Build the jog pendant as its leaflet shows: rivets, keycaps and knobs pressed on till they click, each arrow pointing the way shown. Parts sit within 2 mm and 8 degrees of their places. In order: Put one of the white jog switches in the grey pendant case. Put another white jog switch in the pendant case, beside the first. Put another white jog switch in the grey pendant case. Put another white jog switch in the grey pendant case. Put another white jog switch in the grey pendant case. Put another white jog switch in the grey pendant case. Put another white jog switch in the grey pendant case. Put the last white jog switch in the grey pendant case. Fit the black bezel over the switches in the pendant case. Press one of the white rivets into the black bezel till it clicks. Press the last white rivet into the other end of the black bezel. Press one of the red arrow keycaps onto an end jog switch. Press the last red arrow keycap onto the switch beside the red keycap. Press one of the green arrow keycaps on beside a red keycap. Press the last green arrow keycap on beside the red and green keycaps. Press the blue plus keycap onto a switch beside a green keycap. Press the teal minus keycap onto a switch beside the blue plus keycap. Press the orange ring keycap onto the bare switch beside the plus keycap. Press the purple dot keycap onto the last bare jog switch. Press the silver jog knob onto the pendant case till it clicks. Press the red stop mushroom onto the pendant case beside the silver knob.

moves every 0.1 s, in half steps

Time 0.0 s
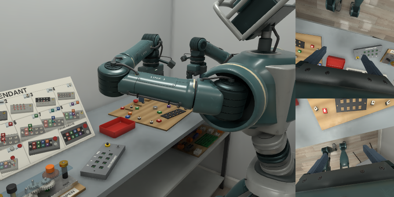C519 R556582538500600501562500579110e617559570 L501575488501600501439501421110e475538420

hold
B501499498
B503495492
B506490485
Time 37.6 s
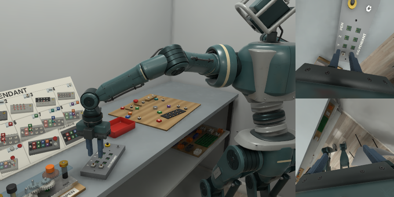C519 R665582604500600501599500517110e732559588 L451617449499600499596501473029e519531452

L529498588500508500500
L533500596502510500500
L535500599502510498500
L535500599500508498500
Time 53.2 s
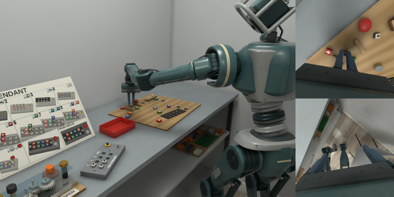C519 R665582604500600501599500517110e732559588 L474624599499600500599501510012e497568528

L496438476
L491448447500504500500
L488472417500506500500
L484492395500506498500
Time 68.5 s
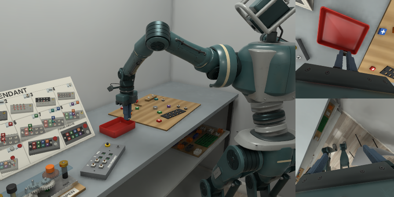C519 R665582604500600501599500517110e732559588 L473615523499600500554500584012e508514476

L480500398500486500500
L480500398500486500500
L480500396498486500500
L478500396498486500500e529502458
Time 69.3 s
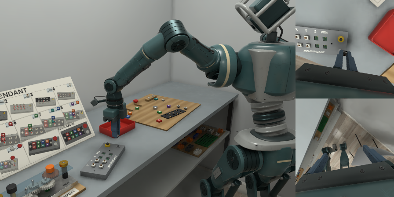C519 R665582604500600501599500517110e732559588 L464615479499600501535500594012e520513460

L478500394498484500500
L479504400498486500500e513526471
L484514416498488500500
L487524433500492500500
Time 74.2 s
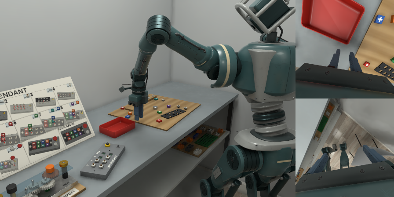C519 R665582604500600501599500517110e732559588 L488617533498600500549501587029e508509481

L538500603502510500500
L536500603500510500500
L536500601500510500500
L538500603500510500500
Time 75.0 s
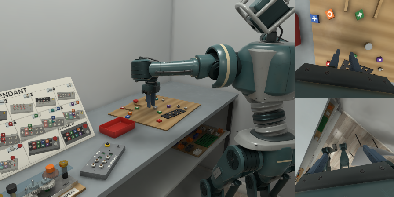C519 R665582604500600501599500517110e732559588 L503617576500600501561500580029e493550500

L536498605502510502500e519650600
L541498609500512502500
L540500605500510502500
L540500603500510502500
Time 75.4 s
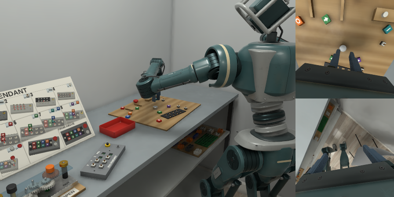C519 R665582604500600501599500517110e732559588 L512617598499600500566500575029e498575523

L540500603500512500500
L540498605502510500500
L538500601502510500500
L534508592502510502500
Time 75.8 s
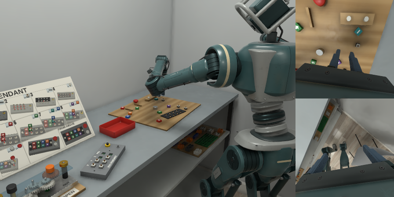C519 R665582604500600501599500517110e732559588 L519617617500600500571500571029e509579545

L528516580502508502500
L517524552
L508530523502502500500
L501524506
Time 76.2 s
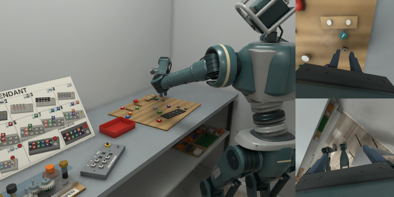C519 R665582604500600501599500517110e732559588 L523621629499600500573500568029e516579555

L498514502
L498506500
hold
hold
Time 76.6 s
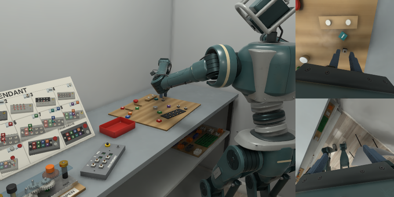C519 R665582604500600501599500517110e732559588 L523623629499600501574500568029e516580555

hold
L500500500
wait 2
L500506500
L500512500
L500520500
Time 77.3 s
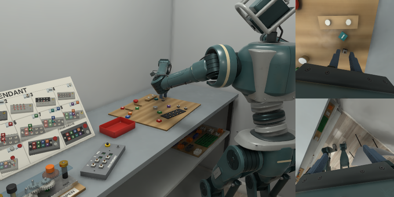C519 R665582604500600501599500517110e732559588 L523624629499600501574500568029e516580555

L500522502
L500518502
L500510500
hold
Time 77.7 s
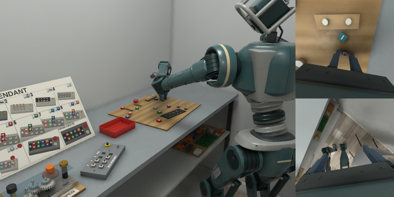C519 R665582604500600501599500517110e732559588 L523628629499600501574500568029e517581555

hold
L500500500500498500471
hold
hold
hold
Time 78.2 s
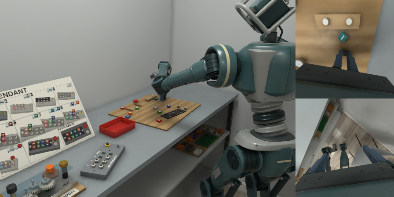C519 R665582604500600501599500517110e732559588 L523628629499600501573500568013e517581555

hold
hold
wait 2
L500488500
L500474498
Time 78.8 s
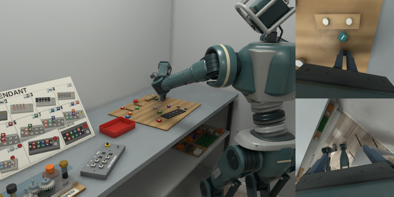C519 R665582604500600501599500517110e732559588 L523627629499600501573500568012e517581555

L494450491
L490438477498498500500
L479448451498496500500
L468470422500492500500e443484431
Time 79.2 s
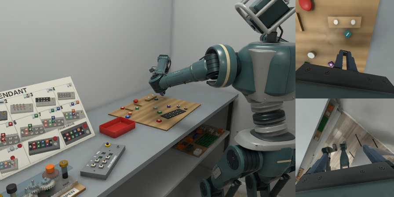C519 R665582604500600501599500517110e732559588 L521616624499600501572500569012e512578551

L461490403500492498500e438484409
L458498398498490498500
L458502396498490498500
L458502398498490498500
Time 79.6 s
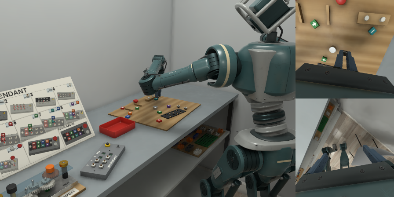C519 R665582604500600501599500517110e732559588 L512614603499600501567500574012e500574530

L458502396498490498500
L456502396500490500500
L458502396500490500500
L458502396498490498500
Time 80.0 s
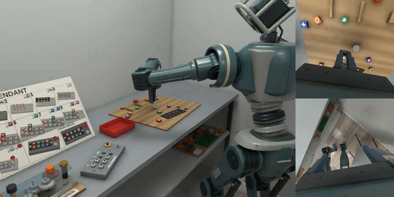C519 R665582604500600501599500517110e732559588 L503615581498600501562500579012e493559507

L460500397498490498500
L458500398500490498500
L458498396500490500500
L456498396500490500500
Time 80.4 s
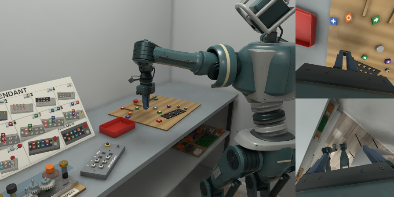C519 R665582604500600501599500517110e732559588 L495615560499600500556500583012e497528492

L458500398500490500500
L458500400500490498500
L458500398500490500500
L456500398500490500500
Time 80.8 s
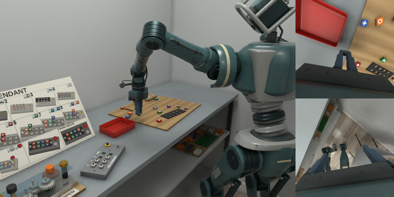C519 R665582604500600501599500517110e732559588 L486615538499600501550500587012e506513482

L458500400498490500500e533478456
L456500400498490500500
L458500400500490500500
L458500398500490500500
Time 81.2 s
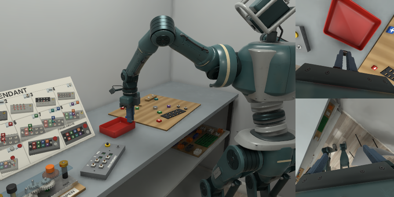C519 R665582604500600501599500517110e732559588 L478615519499600501544500590012e512509473

L458500400498490500500
L457500402498490500500e520510464
L456500400500490500500e520516460
L456500400500490500500e516520465
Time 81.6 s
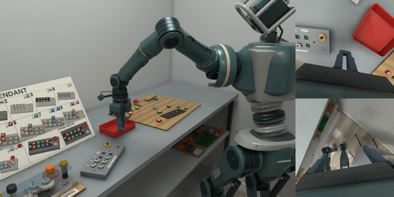C519 R665582604500600501599500517110e732559588 L468614495499600501536500593012e517511465

L456500398498490500500e513522469
L457500400498492500500
L457500400500492502500
L459502402500490502500
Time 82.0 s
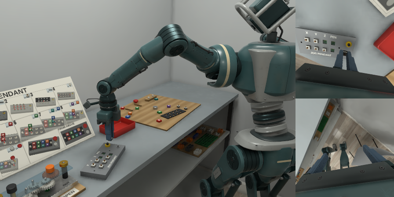C519 R665582604500600501599500517110e732559588 L460614475499600500531500595012e519517458

L465510415498492500500
L470522432498494500500
L481530461
L493530483
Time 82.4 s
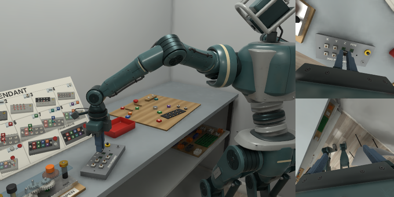C519 R665582604500600501599500517110e732559588 L452618458499600500525500597012e517525456

L499522496
L500512500
L498504500500498500500
hold
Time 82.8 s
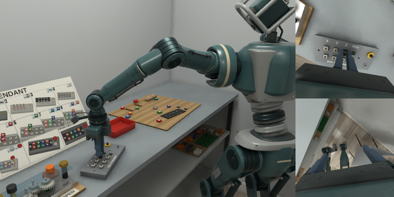C519 R665582604500600501599500517110e732559588 L452622457498600500525501597012e516526457

hold
hold
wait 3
L502504502
L502510502500500502500
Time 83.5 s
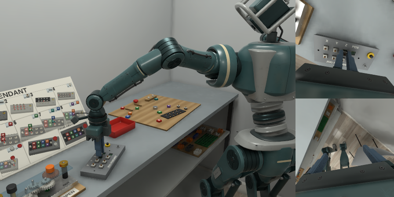C519 R665582604500600501599500517110e732559588 L452622458498600500525501597012e516526457

L500510500
L500508500
L500508500
L500510500
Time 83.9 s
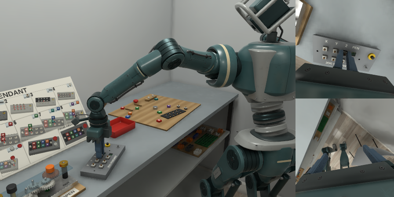C519 R665582604500600501599500517110e732559588 L452624457497600500525501597012e516527456

hold
hold
hold
L500502502500500500514
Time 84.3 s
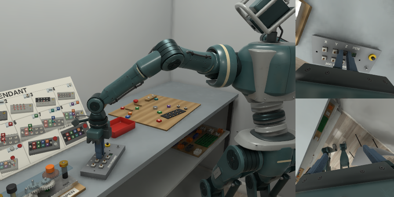C519 R665582604500600501599500517110e732559588 L452625457497600500525501597012e516528457

L500502502500500500508
hold
hold
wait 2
L500488498
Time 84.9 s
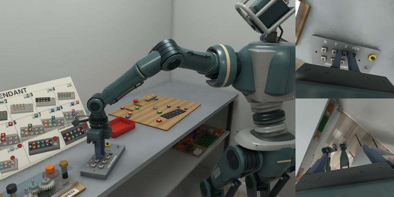C519 R665582604500600501599500517110e732559588 L452625458497600500525501597020e516528457

L500476500
L505464505500502500500e513482494
L511460516500502500509
L527472538500504500500
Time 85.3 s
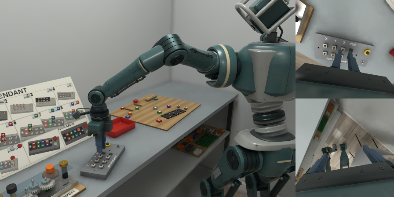C519 R665582604500600501599500517110e732559588 L453618459497600500526501597020e518524456

L543488564500508498500
L555498582500510498500
L558500588500510500500
L558500590502510500500
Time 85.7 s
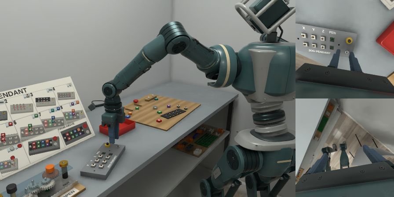C519 R665582604500600501599500517110e731559588 L465617477497600500533501594029e520514459

L560500591502510500500e499470520
L560500591502510498500e496474523
L558500591502510498500e491476530
L558502590500510500500e488478537
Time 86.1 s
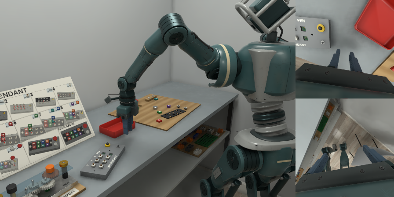C519 R665582604500600501599500517110e732559588 L476617495498600500539500592029e520508465

L560500589500510500500
L560500591500512498500
L558500590502512498500
L558500590502510500500
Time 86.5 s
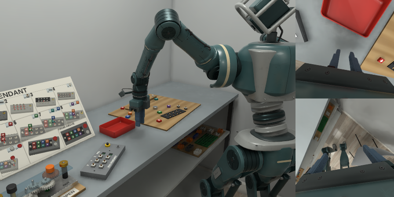C519 R665582604500600501599500517110e732559588 L490617516499600501547500588029e516504474

L558500590500510500500
L560500591500510500500
L558500590500510500500e463526535
L556500588502512500500e461538533
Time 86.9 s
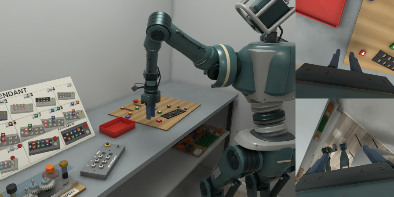C519 R665582604500600501599500517110e732559588 L503617536498600500554501584029e509507483

L556500590502512500500
L558500591500510500500
L558500591500510498500
L556500588502510498500
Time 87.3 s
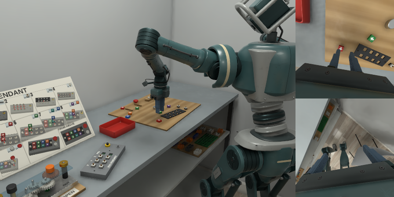C519 R665582604500600501599500517110e732559588 L515617555499600500561500580029e499520492

L553500584502512500500
L548500581502510502500
L543500572502508500500e492692546
L542500570500508500500e513674567
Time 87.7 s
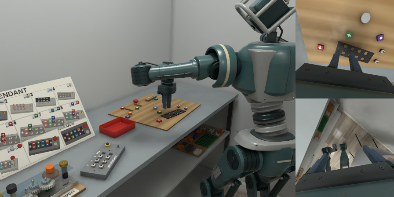C519 R665582604500600501599500517110e732559588 L525617571500600501566499575029e493555501

L550500581500510500500
L558500590500510500500
L562500591500512500500e540562615
L562500589502512502500e531516608
